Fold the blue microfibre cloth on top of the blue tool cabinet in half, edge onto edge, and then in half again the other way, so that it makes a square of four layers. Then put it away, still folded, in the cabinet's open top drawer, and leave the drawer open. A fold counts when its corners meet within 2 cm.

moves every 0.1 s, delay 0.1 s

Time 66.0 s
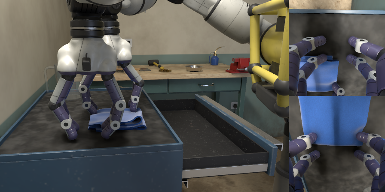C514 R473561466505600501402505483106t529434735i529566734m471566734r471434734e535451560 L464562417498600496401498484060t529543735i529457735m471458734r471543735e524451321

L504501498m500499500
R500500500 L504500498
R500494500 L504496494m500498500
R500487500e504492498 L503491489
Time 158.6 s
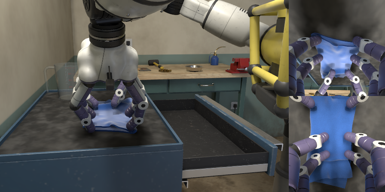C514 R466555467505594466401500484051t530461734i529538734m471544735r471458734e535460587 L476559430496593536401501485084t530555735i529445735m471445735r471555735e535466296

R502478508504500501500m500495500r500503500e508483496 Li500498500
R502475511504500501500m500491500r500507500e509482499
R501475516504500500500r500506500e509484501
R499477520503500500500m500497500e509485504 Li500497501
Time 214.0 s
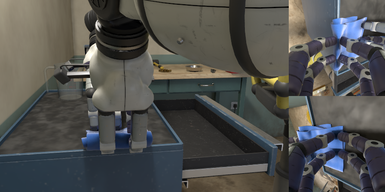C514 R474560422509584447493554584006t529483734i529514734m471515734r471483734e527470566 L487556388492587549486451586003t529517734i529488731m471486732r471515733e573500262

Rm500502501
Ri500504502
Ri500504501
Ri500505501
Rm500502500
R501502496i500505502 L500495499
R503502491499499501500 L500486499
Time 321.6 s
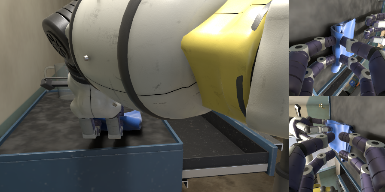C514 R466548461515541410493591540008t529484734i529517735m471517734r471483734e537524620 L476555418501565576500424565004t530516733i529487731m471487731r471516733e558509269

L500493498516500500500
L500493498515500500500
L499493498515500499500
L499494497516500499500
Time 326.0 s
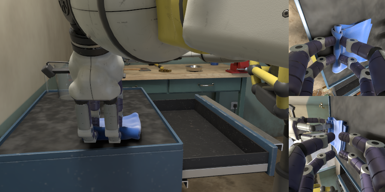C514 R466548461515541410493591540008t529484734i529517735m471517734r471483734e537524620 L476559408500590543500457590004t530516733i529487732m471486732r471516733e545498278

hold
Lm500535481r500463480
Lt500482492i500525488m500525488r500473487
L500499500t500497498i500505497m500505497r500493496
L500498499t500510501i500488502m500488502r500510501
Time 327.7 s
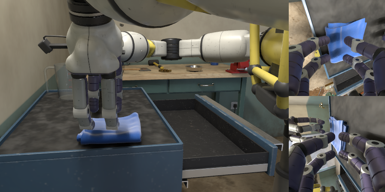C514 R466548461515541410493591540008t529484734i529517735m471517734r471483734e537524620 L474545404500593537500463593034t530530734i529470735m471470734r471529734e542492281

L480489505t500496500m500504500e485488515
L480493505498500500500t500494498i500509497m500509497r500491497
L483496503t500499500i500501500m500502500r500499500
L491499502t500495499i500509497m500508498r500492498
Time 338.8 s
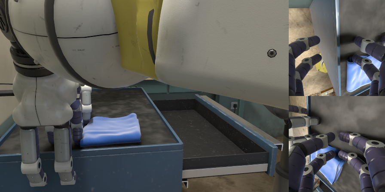C514 R450560432517582445468558575008t529484734i529517735m471516734r471483734e520497560 L453568389496592538490461592094t530560735i529441735m471441734r471561735e543502279

hold
hold
R499498499m500509503 L500497498
R499494499 L500491498t500496500i500504500m500504500r500495499
R499491500 L500487499t500492499i500511499m500511499r500489499
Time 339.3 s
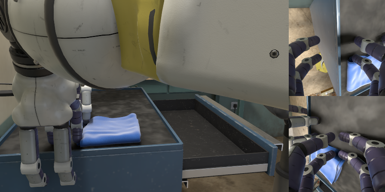C514 R449559432517581445468558575008t529484734i529517735m471519735r471483734e520496559 L452567388496592538490462592093t530560735i529441735m471441734r471556734e543501278

R499491501m500504501 L500486501t500496500i500504500m500504500r500501501
R497491502499500500500m500501500 L500485501t500492499i500511499m500511499r500487499
R497491502m500495498 L499484500t500502501i500497501m500497501r500504501
R497491504497501499500m500493498 L499481501t500502500
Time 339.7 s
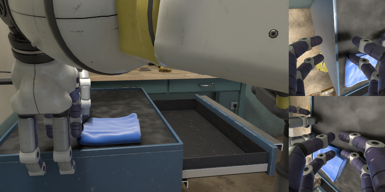C514 R449556432517581444468558575008t529484734i529517735m471524737r471483734e521495559 L453561388496593538491462592075t530551734i529450734m471450734r471548734e543500279

R498490504496501499500m500494498 L500479502t500497501i500502501m500502501r500501501
R499491507495501498500 L502478504499501500500t500492498i500512498m500511498r500487498e496488505
R502492509495502498500 L504476507498502500500t500496500i500505500m500504500r500495500
R505495510494503498500 L507477513496503499500t500491499i500512498m500512498r500488498
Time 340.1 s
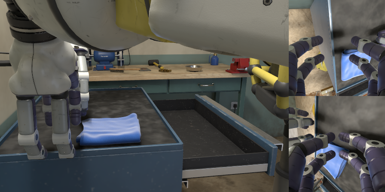C514 R448552434518578440470563572008t529484734i529517735m471517735r471483734e521496565 L453552389496593537491463592068t530548734i529455734m471454734r471545734e542495281

R508495511493503497500e502505531 L510478517495504499500t500500501i500497501m500498501r500504501
R509496512493503497500e503508533 L513481520493505500500
R510496512493503497500e503511532 L516483522493505500500
R512497513492503496500e505515535 L518483525492505499500
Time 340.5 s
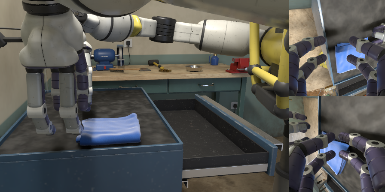C514 R451549438517572433476569568008t529484734i529517735m471517735r471483734e522499578 L458543396498595530497470595067t530547735i529454735m471454734r471546735e536489287

R512498515491503496500 L519484526491504499500t500496500i500504500m500504500r500496500
R514498517490504495500 L519487527490503499500t500493499i500511498m500510498r500489498
R516498518489504495500 L520488526489501499500t500496500i500504500m500504500r500496500
R516499519488504495500 L520490526489500499500t500491498i500512497m500512497r500488497
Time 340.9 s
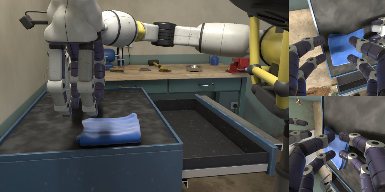C514 R457548444516562423483578560008t529484734i529517735m471517735r471483734e526506596 L466537406499598517501483598057t530542734i529459734m471459734r471541734e528481297

R516500520489503495500 L519492525489500499500t500501500i500497501m500498501r500503501e482475532
R516500517490503495500 L517495522490501499500
R513500514491502496500 L514496517491501499500
R508501507 L508498509
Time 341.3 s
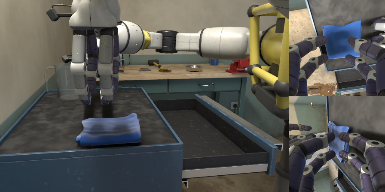C514 R464547451514550415491587549008t529484734i529517735m471517735r471483734e532516611 L474534415499600502501498600058t530542734i529459735m471459734r471542734e522472309

hold
R500500498499499499500 Lm500499500
hold
R499501501500500500500 L501500501500500500500i500501500m500501500r500499500
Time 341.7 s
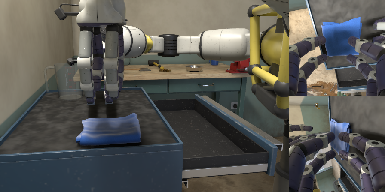C514 R465547452515547413492588546008t529484734i529517735m471517735r471483734e532518612 L475533416499600499501501600059t530542734i529457735m471458734r471543735e521471310

R495501502501501501500 L507501499500500502500t500496499i500508498m500508498r500492498
R491501502502501502500e498491497 L514501497500499504500t500496500i500505500m500505500r500495500
R488501501503502502500 L518501496500498505500
R487501500504502502500 L518501497500499505500t500497501i500503501m500503501r500497501
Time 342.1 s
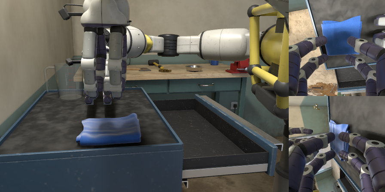C514 R462547453513548413491588548008t529484734i529517735m471517735r471483734e532516611 L478534416495600499500501600051t530539734i529463734m471463734r471538734e523470307

R487503501506503502500 L517504498500499505500t500497500
R487503500508504503500 L514504498500498506500t500496500i500505500m500505500r500495500
R490503497509505503500 L510506502500498506500t500496500i500504500r500496500
R492503494510505503500 L506507506501498505500t500496500i500505500m500505500r500495500
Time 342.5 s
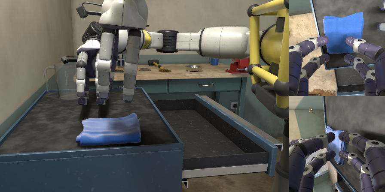C514 R457549453508556417491583555008t529484734i529517735m471517735r471483734e530509608 L485535415486599498497501600043t530535734i529466735m471467734r471534734e526470304

R492503493511505502500 L504510510500499503500t500496500i500504500r500496500
R493503492511504502500 L503510512500499503500t500496500i500505500m500505500r500495500e496497508
R496503490510504502500e496468481 L504511514500499503500t500496500i500504500m500504500r500496500e496495509
R497504490510504502500 L504510514500499503500t500496500i500505500m500505500r500495500
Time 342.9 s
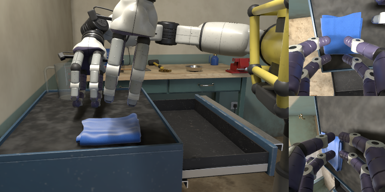C514 R453551450502567426493574567008t529484734i529517735m471517735r471483734e528497601 L486539419480598498495501600032t530530734i529472735m471472734r471528734e525469307

R497503490509504502500 L503510513501499502500t500496500i500504500m500504500r500496500
R498503491509503501500 L502512513501500502500t500496500i500505500m500505500r500495500
R499504491508502501500 L500512513501500502500t500496500i500504500m500504500r500495500
R500503491508502501500 L499511512t500496500i500504500m500504500
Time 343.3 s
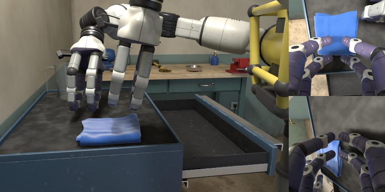C514 R452553446498576435496565576008t529484734i529517735m471517735r471483734e527488593 L487544425476597497494501600022t530524734i529477735m471477734r471523735e521469311

R501504491507502501500 L498510511500500501500t500496500
R501502491506502501500 L497510511500499502500t500496498i500508497m500507497r500492497
R502504493505502501500 L497509511t500499500i500501500m500501500r500499500
R503503493505501500500 L496508511501500501500t500496499i500507498m500507498r500493498
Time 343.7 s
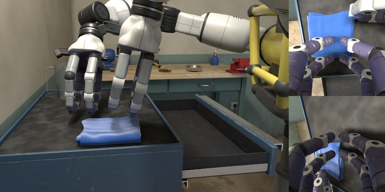C514 R452555443496582442497558582008t529484734i529517735m471517735r471483734e527483585 L486548430475597496492502600010t530519733i529483733m471483733r471517733e518469316

R504503492504501500500 L495508510t500492497i500512495m500512495r500488495
R503503493503501500500 L496508508t500501501i500497501m500497501r500503501
L498505505
R501500499
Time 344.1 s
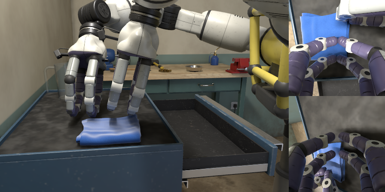C514 R454556440495584446499554584008t529484734i529517735m471517735r471483734e526480581 L484552434475597497492501600004t530517733i529487732m471486732r471514732e516470319

hold
L500500500
hold
R500502499 L500503500
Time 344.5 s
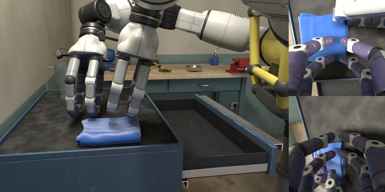C514 R454556440495584446498554584008t529484734i529517735m471517735r471483734e526480581 L484552434474597497492501600013t530520734i529481734m471480734r471519734e516470319

R500504498 L500507500
R500505497 L500509500
R500504498 L500508500
R501502499 L500504500
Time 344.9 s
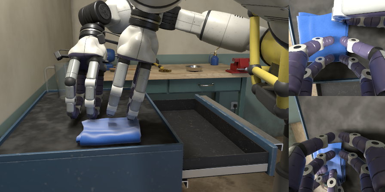C514 R454558439495584446498554584008t529484734i529517735m471517735r471483734e526481581 L484554434474597497492501600013t530520734i529481734m471480734r471519734e515472319

hold
L500500500
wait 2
R500502500
R500503500
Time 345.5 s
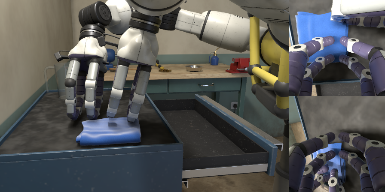C514 R454558439495584446498554584008t529484734i529517735m471517735r471483734e526481581 L484555434474597497492501600013t530520734i529481734m471480734r471519734e515472319

R500504500
R500503500
R500504500
R500504500e500497498
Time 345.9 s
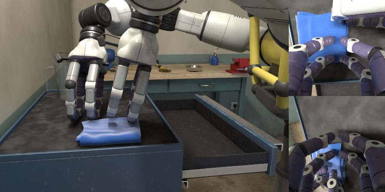C514 R454559439495584446498554584008t529484734i529517735m471517734r471483734e526482581 L484555434474597497492501600013t530520734i529481734m471480734r471519734e515472319

R500504500e500497498
R500503499e500500500
hold
R499502500
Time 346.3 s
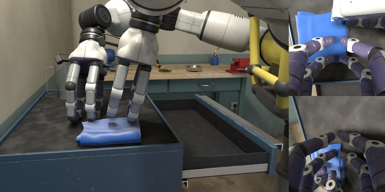C514 R454561439495584446498554584008t529484734i529517735m471515733r471483734e526482580 L484555434474597497492501600013t530520734i529481734m471480734r471519734e515472319

Rm500503502
hold
Rm500504502
Rm500505502 L500501500
L500503500
Rm500506502 L500504500
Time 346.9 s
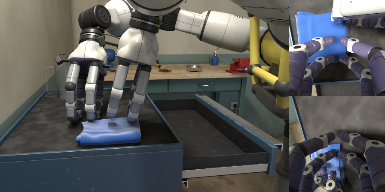C514 R454560439495584446499554584008t529484734i529517735m471514734r471483734e526482580 L484555434474597497492501600013t530520734i529481734m471480734r471519734e515472319

L500504500
L500504500e501498500
R500502500m500507503 L499504500
L499503500
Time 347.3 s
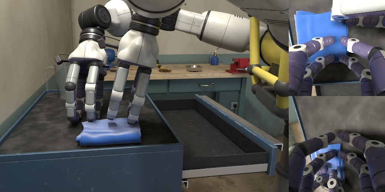C514 R454560439495584446499554584008t529484734i529517735m471515734r471483734e526482580 L484557434474597497492501600013t530520734i529481734m471480734r471519734e515472319

L500503500
Rm500507503 L500504500
R500500500500500500500m500508503 L500500500r500501501
Lm500499501r500502501
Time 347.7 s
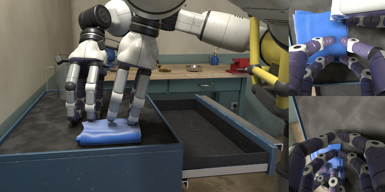C514 R454560439495584446499554584008t529484734i529517735m471515734r471483734e526482580 L484558434474597497492501600013t530520734i529481734m471481734r471519734e515472319

hold
hold
Lr500502501
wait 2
R500503500 Lr500503501
R500504501
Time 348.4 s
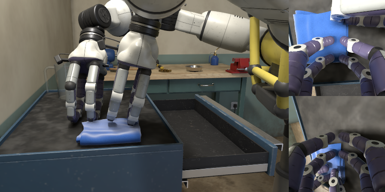C514 R454560439496584446499554584008t529484734i529517735m471517735r471483734e526482580 L484557434474597497492501600013t530520734i529481734m471481735r471519734e515472319

R499504501
L501501500
L503501500
R500503500 L505500500
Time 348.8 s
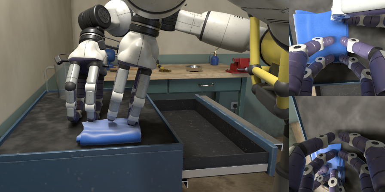C514 R454560439496584446499554584008t529484734i529517735m471516734r471483734e526482581 L484557434474597497492501600013t530520734i529481734m471481735r471520735e515472319

Rm500508502 L506500501
L506501501m500498501
Rm500509503 L505501500
L505501500
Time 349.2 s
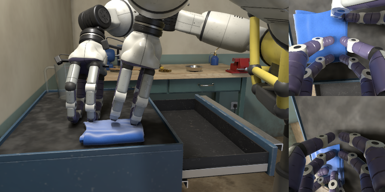C514 R454561439496584446499554584008t529484734i529517735m471516734r471483734e526482581 L487557434474596497492501600013t530520734i529481734m471481735r471520735e515472319

L505501500
L505501501
Rm500509504 L504501501m500498500
L503501500
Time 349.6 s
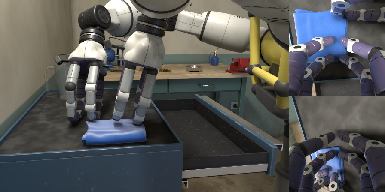C514 R454560439496584446499554584008t529484734i529517735m471516734r471483734e526482581 L488557434474596497492501600013t530520734i529481734m471480735r471520735e515472319

hold
Rm500510504 L501501500r500501500
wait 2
L500502500
L500503500m500499500
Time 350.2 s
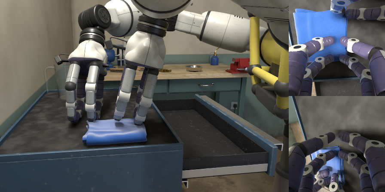C514 R454560439496584446499554584008t529484734i529517735m471516734r471483734e526482581 L489557434474597497492501600013t530520734i529481734m471480734r471520734e515472319

hold
L500501500m500500501r500500501
R499502500 L500495500
R499501500 L500489499t500507500i500493500m500493501r500507501
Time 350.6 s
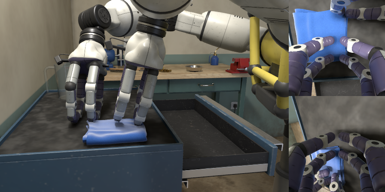C514 R454560439496584446499554584008t529484734i529517735m471516735r471483734e526482580 L489557434474597497492501600013t530520734i529481734m471480735r471520735e515472319

R499499500 L500485499t500508500i500491500m500490500r500510500
R499498501m500510503 L500484498i500493500m500492500
R499496501 L500484496m500497499r500503499
R499494502m500507502 L500485492e508492492
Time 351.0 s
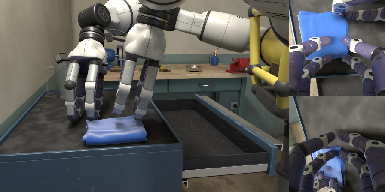C514 R454559439496584446499554584008t529484734i529517735m471521736r471483734e526482581 L489550434474597498492500600029t530528734i529473734m471471735r471529735e517469318

R499492502499499501500m500504501 L500486488500501499500m500501500r500499500
R499491502498499500500m500501500 L500486486500501498500r500499500
R499491502498499500500m500497499 L499487485
R499491503498498500500m500493498 L498487484500500498500t500506500i500493500m500494500r500506500
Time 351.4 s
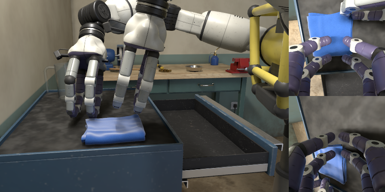C514 R453555440496583444498555583008t529484734i529517735m471524737r471483734e526481582 L489544428476597498494500600029t530528734i529473734m471472735r471528735e521468312

R500490505496498500500m500493498 L498486483500501497500t500508500i500492500m500493500r500507500
R501491508493498499500 L497486482500501497500
R501493513490497499500 L494487482500501497500
R502494515487496498500e503528532 L494489483499501496500
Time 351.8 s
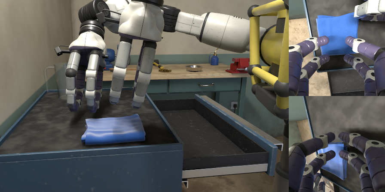C514 R454551443498578437495562578008t529484734i529517735m471518735r471483734e527486590 L488538420479598500496499600045t530535734i529465735m471465735r471535735e526470305

R502495516486495498500 L494491485499501495500
R502496516485495498500 L494492488499501495500t500506500i500494500m500494500r500506500
R505497516484495497500 L491493492499501495500t500507500i500492500m500492500r500508500
R509497514484494496500 L489494497499501494500
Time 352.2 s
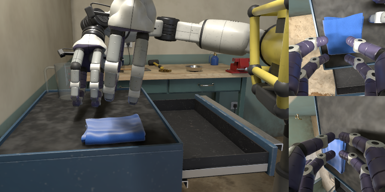C514 R455548449504564423492577564008t529484734i529517735m471517735r471483734e529500603 L485535415487599501498499600055t530540734i529460735m471461735r471539735e527471302

R516498512486494495500 L486495501499502493500i500497500e492496512
R523498508488495495500 L484497503499502492500
R525499504490496496500 L484498503499501494500
R521499502492496497500 L486500503499501496500
